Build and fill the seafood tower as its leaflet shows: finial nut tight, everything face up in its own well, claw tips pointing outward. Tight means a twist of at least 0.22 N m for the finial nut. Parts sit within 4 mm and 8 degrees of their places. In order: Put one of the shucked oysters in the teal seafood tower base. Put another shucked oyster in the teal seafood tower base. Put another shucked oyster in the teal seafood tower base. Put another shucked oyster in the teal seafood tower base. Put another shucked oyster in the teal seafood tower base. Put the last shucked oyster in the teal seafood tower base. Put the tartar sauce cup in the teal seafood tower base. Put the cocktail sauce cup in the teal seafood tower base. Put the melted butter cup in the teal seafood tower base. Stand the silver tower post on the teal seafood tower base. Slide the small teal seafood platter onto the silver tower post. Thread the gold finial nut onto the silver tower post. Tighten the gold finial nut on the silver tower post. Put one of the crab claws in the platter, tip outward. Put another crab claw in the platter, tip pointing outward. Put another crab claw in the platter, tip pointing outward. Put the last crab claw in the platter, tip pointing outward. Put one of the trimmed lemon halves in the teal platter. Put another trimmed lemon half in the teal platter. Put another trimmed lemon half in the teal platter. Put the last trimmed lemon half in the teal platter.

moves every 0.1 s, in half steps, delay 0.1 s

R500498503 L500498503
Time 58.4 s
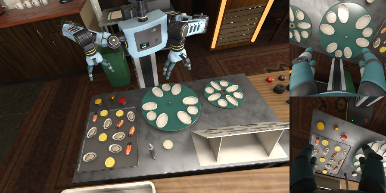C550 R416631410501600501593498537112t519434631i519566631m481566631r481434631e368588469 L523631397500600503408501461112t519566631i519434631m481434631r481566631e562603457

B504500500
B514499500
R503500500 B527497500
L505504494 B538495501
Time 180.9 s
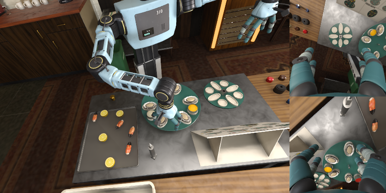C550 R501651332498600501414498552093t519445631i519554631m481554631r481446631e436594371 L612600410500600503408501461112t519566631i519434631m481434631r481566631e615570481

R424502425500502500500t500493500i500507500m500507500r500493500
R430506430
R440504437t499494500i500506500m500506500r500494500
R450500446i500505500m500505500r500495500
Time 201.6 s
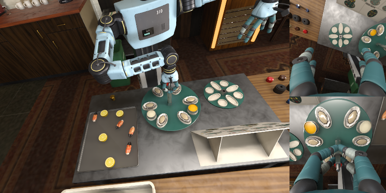C550 R511652383499600500400499495000t518497629i519506630m481511630r481490630e436598372 L612599410500600503408501461112t519566631i519434631m481434631r481566631e615570481

R497518500
R497520500
R497522500
hold
hold
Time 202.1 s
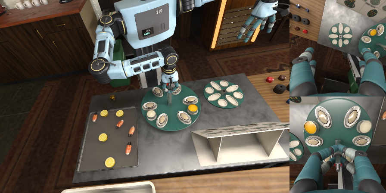C550 R511652383499600500400499495000t518497629i519506630m481511630r481491630e436598372 L612599410500600503408501461112t519566631i519434631m481434631r481566631e615570481

hold
R496518502
R496514502
R497508500
R497504500
R497500500
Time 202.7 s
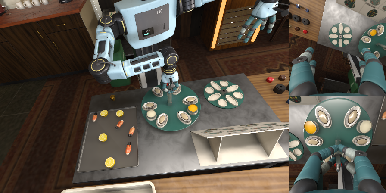C550 R511652383498600500400498495000t518497629i519506630m481511630r481491630e436598372 L612600410500600503408501461112t519566631i519434631m481434631r481566631e615570481

R496498502
R496496502
R496494502
hold
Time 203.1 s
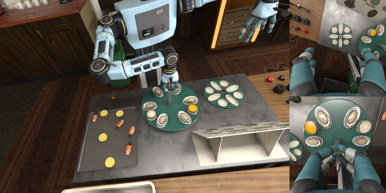C550 R511652383498600500400498495000t518497629i519506630m481511630r481491630e436598372 L612600410500600503408501461112t519566631i519434631m481434631r481566631e615570481

hold
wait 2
R497500500
R497502500
hold
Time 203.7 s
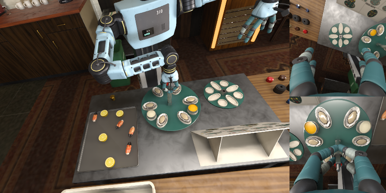C550 R511652383498600499400498495000t518497629i519506630m481511630r481491630e436598372 L612599410500600503408501461112t519566631i519434631m481434631r481566631e615570481

R499502502t501524483i500463469m500460470r500539469
Rt501514490i500474481m500470481r500528481
Rt500493499i500499496m500495496r500504496
Rt500477502i500519501m500514501r500484501
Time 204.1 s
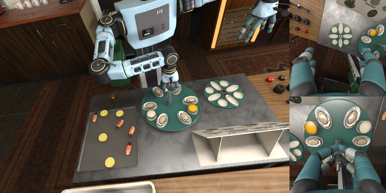C550 R511652383498600499400498495000t519496629i519506630m481511630r481490630e436598372 L612599410500600503408501461112t519566631i519434631m481434631r481566631e615570481

Rt500477503i500523502m500518501r500481501
Ri500521503m500519501r500480501
R496500502m500510500r500489500
Rm500503500r500497500
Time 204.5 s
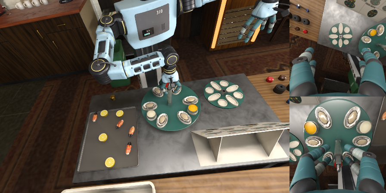C550 R511652383498600500400498495037t519473632i519526631m481529631r481471631e437598372 L612600410500600503408501461112t519566631i519434631m481434631r481566631e615570481

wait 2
Rm500499500
hold
R497500500
R498500499
hold
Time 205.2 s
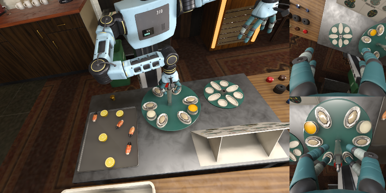C550 R511653383498600500400498495040t519472632i519528631m481528631r481472631e436598372 L612600410500600503408501461112t519566631i519434631m481434631r481566631e615570481

R497500500
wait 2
R497482500 L496508502500498500500t500497501i500505502m500505502r500495502
R498464499 L494518501500494500500t500492503i500512504m500512504r500488504
R497440498 L493532500500490500500t500496501i500506502m500506502r500494502
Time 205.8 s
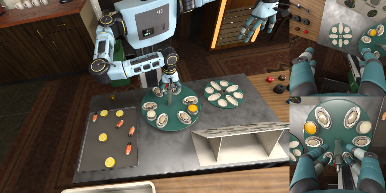C550 R511652383498600500400498495040t519472632i519528631m481528631r481472631e436598372 L612600410500600503408501461112t519566631i519434631m481434631r481566631e615570481

R491426496500498500500 L493542500500486500500t500490503i500517504m500517504r500483504
R463428490500492500500 L492554501500484500500t500500498i500498497m500498497r500502497
R430440484500484500500 L489562502500480500500t500500498i500497497m500497497r500503497
R401470480502476501500 L489566502498480499500i500494496m500494496r500506496
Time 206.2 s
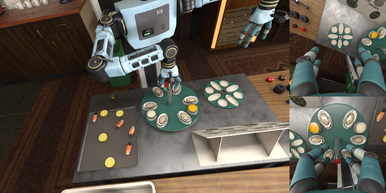C550 R510641382499600499400499494040t519472632i519528631m481528631r481472631e435593371 L612607410499600503411501454094t519557634i519447635m481447635r481553635e616573482

R386496477502472501500 L487568501498478499500t500498499i500500498m500500498r500500498
R380516472502470501500 L489568502500478500500t500496499i500503499m500503499r500497499
R378522471500468503500t500499499i500501500m500501500r500499500 L490568503500478500500t500495500i500504500m500504500r500496500
R377526472500468503500 L492568501500480500500t500495500i500505500m500505500r500495500
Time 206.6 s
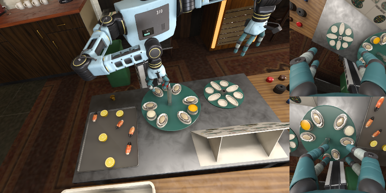C550 R493639377499600499402499480040t519472632i519528631m481528631r481472631e417591374 L610618410499600503417501444098t519557631i519443631m481443631r481557631e616576484

R379528476499468502500t500499500 L492572501500480500500t500494501i500508501m500508501r500492501
R379534484499468502500 L492572501498478499500t500483501i500525501m500525501r500475501
R378540491499468502500 L492570504498478499500t500495500i500504500m500504500r500496500
R382548506502468501500 L492568504498478499500t500497499i500502499m500502499r500498499
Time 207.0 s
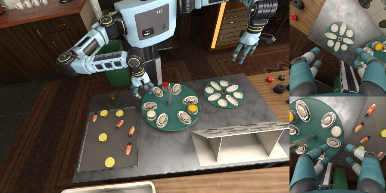C550 R473643372499600499408499462042t519471631i519529631m481529631r481471631e398590384 L609630409499600503425501434081t519549632i519452632m481452632r481548632e616579485

R387554517502466501500 L493570503499480502500t500495499i500507499m500507499r500493499e500510497
R394560527500466500500 L493570503499478502500t500487499i500519498m500519498r500481498
R396566531499466502500 L493570503498478499500t500496500i500505500m500505500r500495500
R399566533499466502500 L493568503498478499500i500497500m500497500r500503500
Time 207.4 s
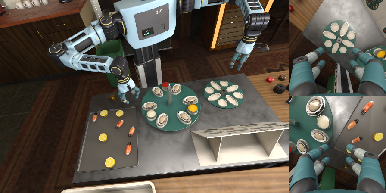C550 R453652374499600499417499444042t519471631i519529631m481529631r481471631e383586399 L608642410498600503434501425061t519540631i519463632m481463632r481537632e616581485

R399566533500466500500 L493566503498480499500t500501500i500494500m500494500r500505500
R397564534500466500500e467466580 L493566500498480499500t500499500
R395562535500466500500 L490568500500480500500t500495500i500503500m500503500r500497500e499514484
R402562543500466500500 L490568500500478500500t500494500i500511499m500511499r500489499
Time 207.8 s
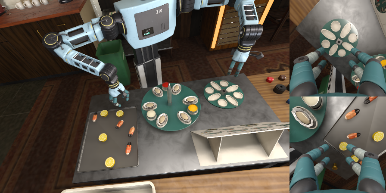C550 R437664379500600499430499429042t519471631i519529631m481529631r481471631e375580413 L606654409498600503444501417060t519538631i519462631m481462631r481537631e616584483

R410560553499464502500e488466558 L490568500500478500500t500496500i500505500m500505500r500495500
R418556569499464502500 L493570503498480499500t500495499i500507499m500507499r500493499
R427550583500462503500 L493572503498480499500t500487498i500516497m500516497r500484497
R438544596502464501500 L495570504497482500500t500497500i500504500m500504500r500496500
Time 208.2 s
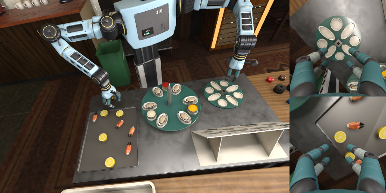C550 R421674386500600498446498416042t519471631i519529631m481529631r481471631e372573424 L605666409498600503455502411048t519533631i519469631m481469631r481531631e616587480

R447542604500464500500e500466537 L496570502497486500500t500494499i500510498m500510498r500490498e495516479
R454540605500466500500 L497566500498490499500t500504501i500494501m500494501r500507501
R462538601500468500500 L497562500498494499500r500506501
R468532588502474501500 L497552500t500503501
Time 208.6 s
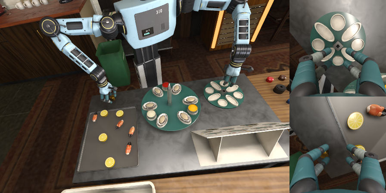C550 R412682402500600498465498407042t519471631i519529631m481529631r481471631e372567431 L604678409498600502463501407032t519526630i519478630m481478630r481522630e615590477

R474528573503482500500 L497546500
R481524553 L499534502
R486520537 L499524502
R492512521500498500500 L499512502
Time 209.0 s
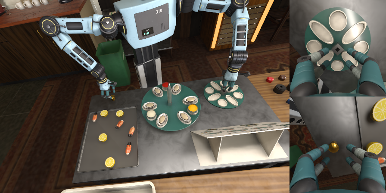C550 R407687415500600498477498403042t519471631i519529631m481529631r481471631e372566432 L604686409498600502464501407041t519529631i519472631m481472631r481529631e614593474

hold
R499502504
hold
hold
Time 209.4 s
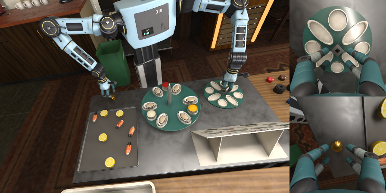C550 R406689418500600498477498403042t519471631i519529631m481529631r481471631e372566432 L604688409498600502464501407041t519529631i519471631m481471631r481529631e614594473

hold
hold
hold
R502500501
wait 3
L500506503
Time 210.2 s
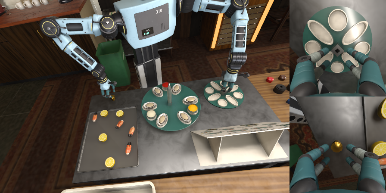C550 R406689417500600498477499403042t519471631i519529631m481529631r481471631e372567432 L604688409498600502464501407041t519529631i519471631m481471631r481529631e614594473

L500514503t500499500i500501500m500501500r500499500
L500526503500498500500t500496499i500506499m500506499r500493499
L499532502t500499500i500500501m500500501r500499500
L500536500t500495499i500507499m500507499r500493499
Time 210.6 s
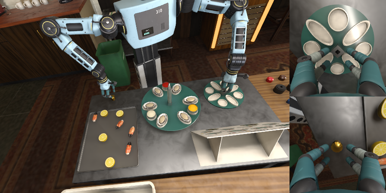C550 R406689417500600498477498403042t519471631i519529631m481529631r481471631e372567432 L604691409498600502465501406037t519527631i519474630m481474630r481526631e614595473

L499536502t500501501i500499501m500499501r500500501
L500530503t500497500i500505499m500505499r500495499
L499526504t500501501i500498501m500498501r500502501
L500518503r500502500
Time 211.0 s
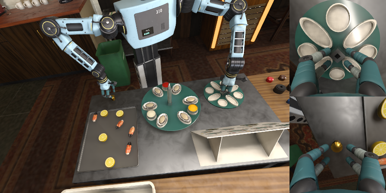C550 R406689417500600498477498403042t519471631i519529631m481529631r481471631e372567432 L604697409498600502465501406033t519526631i519476631m481476631r481523631e613597470

L500512503
Li500499500m500499500
hold
hold
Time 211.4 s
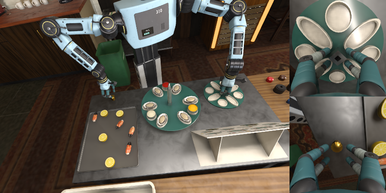C550 R406689417500600498477498403042t519471631i519529631m481529631r481471631e372567432 L604699409498600502465501406036t519526631i519474631m481474631r481526631e612599470

L499500502t500499500i500501500m500501500r500499500
L499502502t500494500i500505500m500505500r500495500
hold
Lt500494500i500505500m500505500r500495500
Lt500494500i500505500m500505500r500495500
Lt500494500i500505500m500505500r500495500
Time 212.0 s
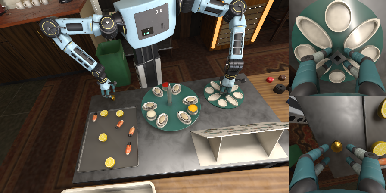C550 R406689417500600498477498403042t519471631i519529631m481529631r481471631e372567432 L604699409498600501465501406026t519521631i519479631m481478631r481521631e612599470

Lt500494500i500505500m500505500r500495500
Lt500494500i500505500m500505500r500495500
Lt500494500i500505500m500505500r500495500
Lt500499499i500505500m500505500r500495500
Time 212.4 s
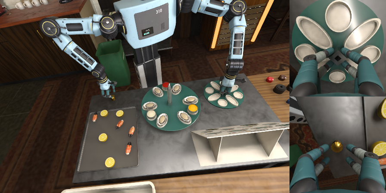C550 R406689417500600498477498403042t519471631i519529631m481529631r481471631e372567432 L604699409498600502465501406014t519515632i519484631m481483631r481516631e612599470

Li500505500m500505500r500495500
Lt500493497i500509497m500508497r500492497
Lt500483493i500521489m500521490r500480490
L499496502t500479490i500527484m500526485r500473484
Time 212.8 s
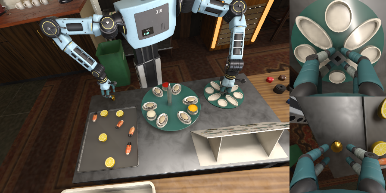C550 R406689417500600498477498403042t519471631i519529631m481529631r481471631e372567432 L604699409498600502465501406010t519514631i519487632m481487631r481513631e612599470

L499492502t500480490i500528484m500526485r500473484
L500488503t499478489i500530481m500529482r500471482
L502484501t499477487i500533478m500532479r500468479
L499482502t499476487i500534476m500533478r500467478
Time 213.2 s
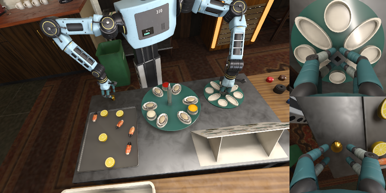C550 R407689417500600499477499403042t519471631i519529631m481529631r481471631e372567432 L604699409498600502465501406005t519510630i519489631m481489630r481511630e612599470

L499484502t499477487
L499486502
L499482502
hold
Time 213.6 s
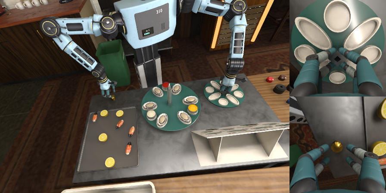C550 R407689417500600498477498403042t519471631i519529631m481529631r481471631e372567432 L604697409498600502465501406004t520509630i519489631m481489630r481510630e613598470

L497486500
hold
hold
L499494502
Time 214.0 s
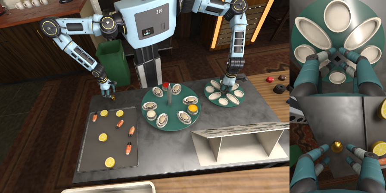C550 R407689417500600498477498403042t519471631i519529631m481529631r481471631e372567432 L604696409498600502465501406004t520509630i519489631m481489630r481510630e613597471

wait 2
L499486502
L497476500
L496460499
L496448499i501535475m501533477r501467477
L496432499
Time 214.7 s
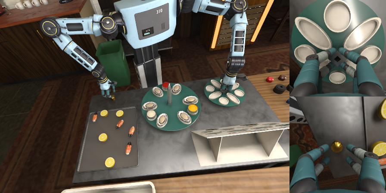C550 R407689417500600498477498403042t519471631i519529631m481529631r481471631e372567432 L604694409498600502465501406004t520509630i519489631m481489630r481510630e613596472

L496418499
L494412501
L494408501
L488410499502502501500
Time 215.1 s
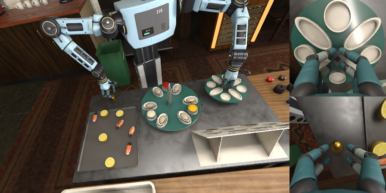C550 R407689417500600498477498403042t519471631i519529631m481529631r481471631e372567432 L603682408498600501465501406004t520509630i519489631m481489630r481510630e615592476

L484412498e506468509
L472416494502504501500t498478488i501535475m501533478r501467477
L463418493500504500500
L453422490500506500500
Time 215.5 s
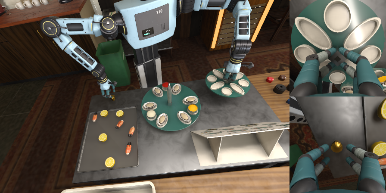C550 R407689417500600498477498403042t519471631i519529631m481529631r481471631e372567433 L601668408498600502464501407004t520509630i519489631m481489630r481510630e616587478

L447426488500508500500
L441432487502508501500
L439436485500508500500
L436438486500508500500
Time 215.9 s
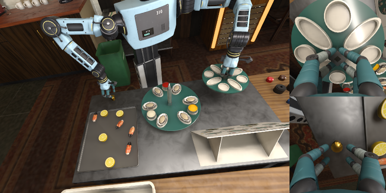C550 R407689417500600498477498403042t519471631i519529631m481529631r481471631e372567433 L593656406498600502460501408004t520509630i519489631m481489630r481510630e616584477

L435438487500510500500
L435438487500510500500
L436436486500508500500
L438436487500508500500i501535475m501533478r501467477
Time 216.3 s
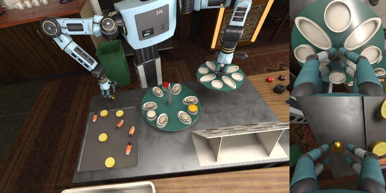C550 R407689417500600498477498403042t519471631i519529631m481529631r481471631e372567433 L583647403498600502456501410004t520509630i519489630m481489630r481510630e615582472

L436438486502508501500i501535475m501533478r501467477
L435442487502508501500i501535475m501533478r501467477
L432448485500510500500t498479489i501535475m501533478r501467477
L427454484500510500500i501535475m501533478r501467477
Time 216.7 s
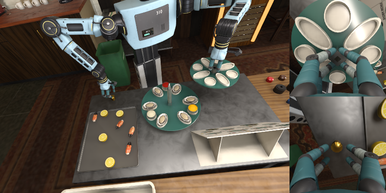C550 R406689417500600498477498403042t519471631i519529631m481529631r481471631e372567433 L572637401498600502452501412004t520509630i519489630m481489630r481510630e613579465

L423460486500508500500i501535475m501533478r501467477e477478446
L421470487500508500500i501535475m501533478r501467477
L419480486500508500500i501535475m502532478r501467477
L416488486500508500500i501535475m502532478r502467477
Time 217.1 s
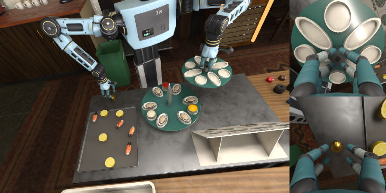C550 R406689417500600498477498403042t519471631i519529631m481529631r481471631e372567433 L560631398499600503447502415004t520509630i519489630m481489630r481510630e609575455

L415492485499508502500i502535475m502532478r502467477
L415494485499508502500i502535475m502532478r502467477
L415496485499508502500i502535475m502532478r502467477
L415494485500508500500i502535475m502532478r502467477
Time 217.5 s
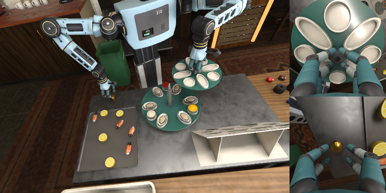C550 R406689417500600499477499403042t519471631i519529631m481529631r481471631e372567433 L545630395499600503443502418004t520509630i519489630m481489630r481510630e603574445

L415494485500508500500i502535475m502532478r502467477
L416494486500508500500i502535475m502532478r502467477e443490446
L418494487499508502500i502535475m502532478r502467477
L419496489497508500500i502535475m502532478r502467477
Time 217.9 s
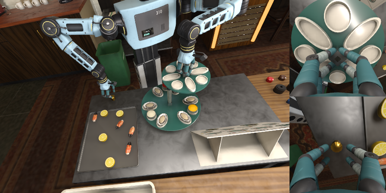C550 R406689417500600499477499403042t519471631i519529631m481529631r481471631e372567433 L531630391500600504440503420004t520509630i519489630m481489630r481510630e594574435

L419496489499508502500i502535475m502532478r502467477
L425500490i502535475m502532478r502467477
L435504490500506500500i502535475m502532478r502467477
L455512494i502535474m502532478r502467476
